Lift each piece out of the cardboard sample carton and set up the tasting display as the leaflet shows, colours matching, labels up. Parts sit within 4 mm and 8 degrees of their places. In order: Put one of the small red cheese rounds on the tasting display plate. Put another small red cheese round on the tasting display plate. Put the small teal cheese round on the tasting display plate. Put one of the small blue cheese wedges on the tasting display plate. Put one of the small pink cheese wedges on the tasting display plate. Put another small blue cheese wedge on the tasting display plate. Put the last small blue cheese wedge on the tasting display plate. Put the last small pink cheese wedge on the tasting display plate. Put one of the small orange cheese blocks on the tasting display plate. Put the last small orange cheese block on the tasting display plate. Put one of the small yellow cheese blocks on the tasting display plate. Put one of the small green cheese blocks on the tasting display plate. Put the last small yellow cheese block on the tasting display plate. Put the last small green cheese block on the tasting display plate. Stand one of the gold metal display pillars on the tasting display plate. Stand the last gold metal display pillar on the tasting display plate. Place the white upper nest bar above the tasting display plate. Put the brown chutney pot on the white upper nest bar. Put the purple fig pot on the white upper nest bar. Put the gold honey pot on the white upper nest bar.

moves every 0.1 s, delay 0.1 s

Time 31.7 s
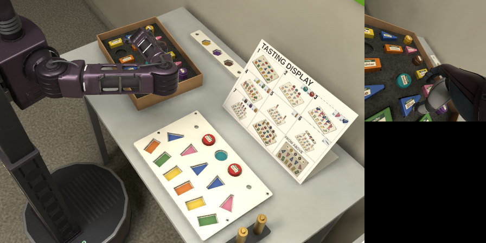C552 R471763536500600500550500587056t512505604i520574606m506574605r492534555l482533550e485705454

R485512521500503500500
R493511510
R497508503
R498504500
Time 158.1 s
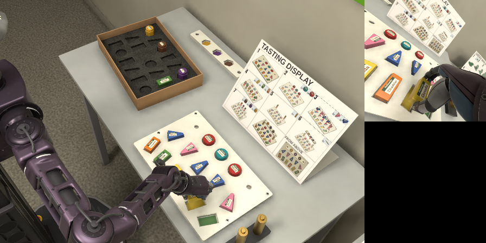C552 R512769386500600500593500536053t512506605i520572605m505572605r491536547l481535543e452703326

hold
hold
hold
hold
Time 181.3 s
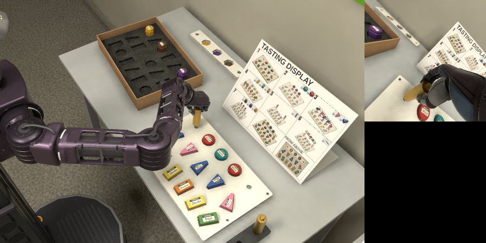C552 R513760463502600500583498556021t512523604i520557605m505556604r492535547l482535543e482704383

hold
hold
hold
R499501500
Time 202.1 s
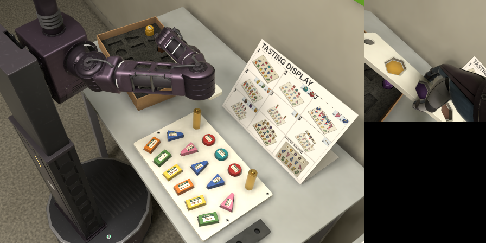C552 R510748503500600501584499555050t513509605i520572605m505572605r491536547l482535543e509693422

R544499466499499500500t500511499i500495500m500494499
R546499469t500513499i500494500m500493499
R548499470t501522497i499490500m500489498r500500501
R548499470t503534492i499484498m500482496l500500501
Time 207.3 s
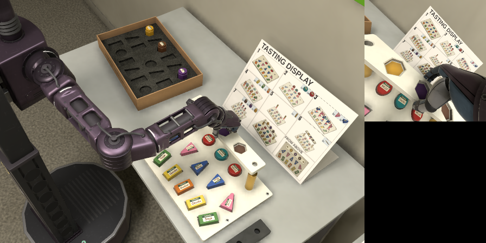C552 R535750432500600500583500556051t513508604i520572605m505571606r492536547l481535542e459704384

R499505502t504541487i498480497m499479494
R499503501t504540488r500500499
Rt503538489i498481497m499480495
Rt503534491i499483498m500483496l500500499
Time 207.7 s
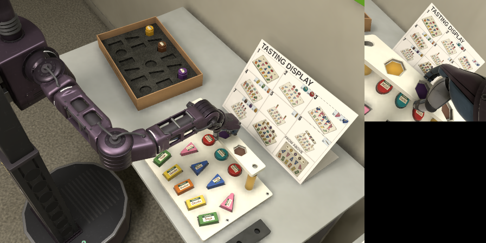C552 R535752432500600500583500556050t513509605i519571605m505571605r492536548l482535543e459704384

Rt502527495i500487499m500486497
Rt501520497i500491499m500490498
R499500501t500513499i500494500m500493499
R499504501t500510499i500496500m500494499
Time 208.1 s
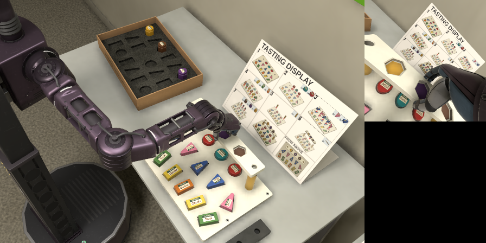C552 R535752432500600500583500556051t513508605i520572605m505571605r492536547l482535542e459704384

R499509500501500501500i500495500l500500501
R499510500t501519498i499492500m500491499r500500501
R499509500t502530494i499485499m500485497
R499505501t503541487i499479497m500479494
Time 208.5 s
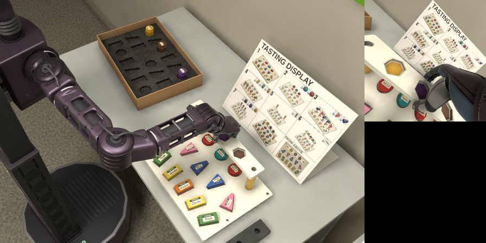C552 R535756432499600501583500556051t513508605i520572605m505572605r492536547l482535543e459704384

R499503501t503541487
R499501501
Rt503538488i498480497m499479495r499500499
Rt502533491i498483498m499482496l500500499
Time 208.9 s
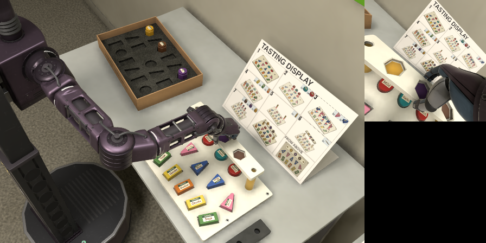C552 R535757432499600501583500556050t513509605i520571606m506571605r492536548l482535543e459704385

Rt501526495i499487499m499486498
Rt501518497i499491499m499490498
Rt500508500i500496500m500495500
Rt501500500i500501500m501500500l500500501
Rt500498500i500502500m501502500
R499499500t500497500i500504500m500504500
R499491501t500489499i500509500m500510500r500500502l500500501
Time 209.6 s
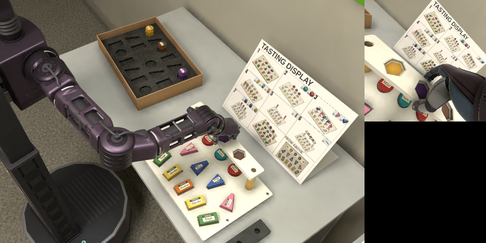C552 R535757432499600501583500556054t513507605i520573605m506573606r491536547l481535543e459704385

R498479503t500491500i500509500m499509500r500499503l501499504
R492474516500498500500t500495500i500503500m499503500r501497504l501499503
R485477533500497500500t500501500i500497499m499497499r500498505
R481485546499496500500i500496500r500500503l501499503
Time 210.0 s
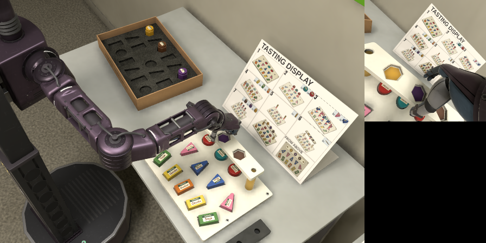C552 R533750436499600501582500557071t513498604i520581606m505581606r492534551l482534546e460704385

R479493551499496500500m500498500r500500503
R478498553500495500500
R477500553500495500500r500500502l500500502
R477500553500495500500
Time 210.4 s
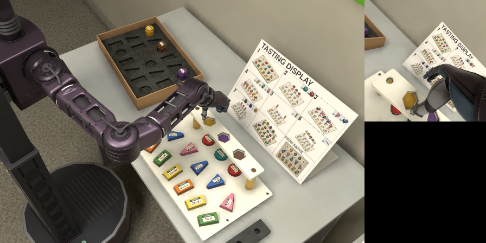C552 R526747454499600500579501561066t513500604i520578605m505578605r492534554l482533549e464702389

R477499552500496500500r500500501
R477499552501496500500t500501500
R477500552501495500500
R477500551500495500500
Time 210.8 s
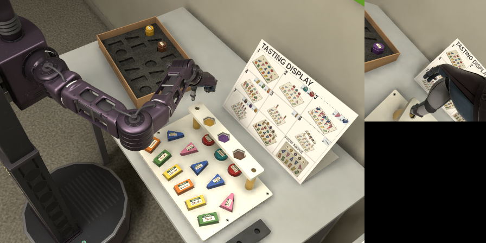C552 R515747478499600500574500567065t513500604i520578606m505578605r492534555l482533550e474700401

R477499552500495500500e519485538
R477499553500496500500e519484542
R478499552500496499500e516485542
R477501552500495500500
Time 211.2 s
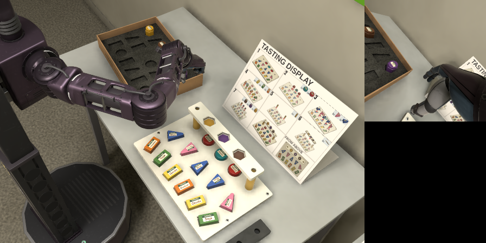C552 R506747499499600500570501571065t513501604i520578606m505578605r492534555l482533550e481694418

R478499551500495500500
R477499552501496500500
R476499552501496500500
R476500552500495500500
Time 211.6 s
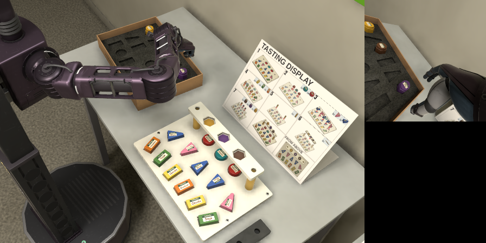C552 R499747518499600500566501575065t513501604i520578606m505578605r492534555l482533550e485693433

R477500551500495499500e499496550
R477500551501496499500e495495550
R477500550501496500500e492499550
R477504550500495500500
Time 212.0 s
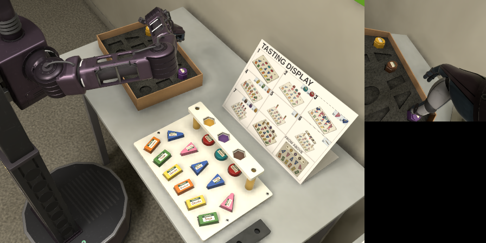C552 R488748542500600500560500580065t513501604i520578606m505578605r492534555l482533550e483691459

R478510549500495499500
R480521544501496499500
R483531537501496499500
R488534523501496500500
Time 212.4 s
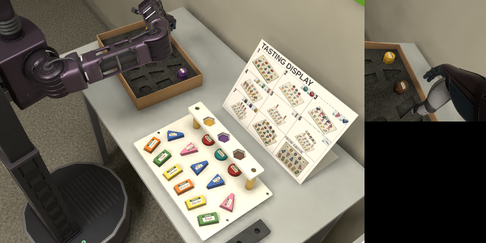C552 R480754561500600499555501583065t513501604i520578606m505578605r492534555l482533550e478697477

R494531511501497500500e494517512
R498521503501498499500
R499513501
R499506500
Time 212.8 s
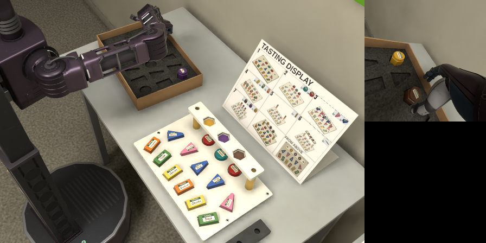C552 R478765566500600500552500586065t513501604i520578606m505578605r492534555l482533550e476703481

R499502500
hold
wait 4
R498499499
hold
